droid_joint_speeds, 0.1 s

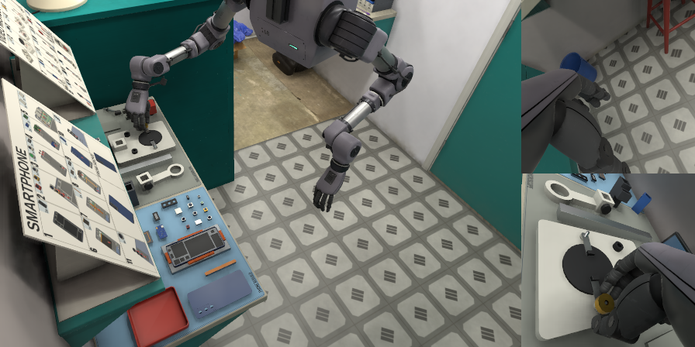R joints -12 38 108 54 -60 -30, 408 -383 895, -1 -1 -100, 80 60 -1, 31, tips 15 24 124, 23 70 125, 5 69 125, -11 40 66, -27 37 59. L joints -57 7 126 0 -51 0, 82 304 825, -33 10 -94, -94 8 34, 96, tips 15 12 123, 26 -105 124, 5 -106 125, -16 -106 122, -40 -102 103. Torso joints 569. Base. Camera 900 721 1857, -50 -46 -73, -72 69 5

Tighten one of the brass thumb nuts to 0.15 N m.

[0.77, -0.13, -0.71, 0.77, -1.40, -2.15, 0.68, 0.000, 0.000, 0.000, 0.000, 0.000, 0.000, 0.000, 0.000, 0.000, 0.000, 0.000, 0.000, 0.000, 0.000, 0.000, 0.00, -0.01, 0.00, 0.00, 0.00, -0.01, 0.00, 0.000, 0.000, 0.000, 0.000, 0.000, 0.000, 0.000, 0.000, 0.000, 0.000, 0.000, 0.000, 0.000, 0.000, 0.000, 0.000, 0.000, 0.000, 0.00]
